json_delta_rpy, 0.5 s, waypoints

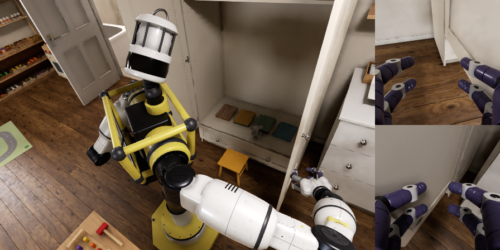R 779 -318 596, 36 74 -56, 92 -39 6, 49, tips 29 -37 235, 29 38 234, -29 38 234, -29 -38 235. L 176 676 351, 85 35 -40, 36 -93 -7, 105, tips 29 65 235, 29 -65 234, -29 -66 235, -29 66 235. Camera -26 -825 1881, 19 70 -68, 91 -39 -15

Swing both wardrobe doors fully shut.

{"right": {"position": {"x": -30.1, "y": 56.5, "z": -7.6}, "rotation": {"roll": 0.9, "pitch": 0.5, "yaw": -3.7}, "grip": 0.15, "thumb": {"thumb_x": 0.0, "thumb_y": 10.3, "thumb_z": -0.1}, "index": {"index_x": 0.0, "index_y": -9.7, "index_z": 0.0}, "middle": {"middle_x": 0.0, "middle_y": -9.7, "middle_z": 0.0}, "ring": {"ring_x": 0.0, "ring_y": 9.8, "ring_z": 0.0}}, "left": {"position": {"x": 34.7, "y": -50.8, "z": 13.4}, "rotation": {"roll": -1.1, "pitch": 0.0, "yaw": -1.0}, "grip": 0.43, "thumb": {"thumb_x": 0.0, "thumb_y": -10.4, "thumb_z": 0.1}, "index": {"index_x": 0.0, "index_y": 9.5, "index_z": 0.0}, "middle": {"middle_x": 0.0, "middle_y": 9.5, "middle_z": 0.0}, "ring": {"ring_x": 0.0, "ring_y": -9.6, "ring_z": 0.0}}}
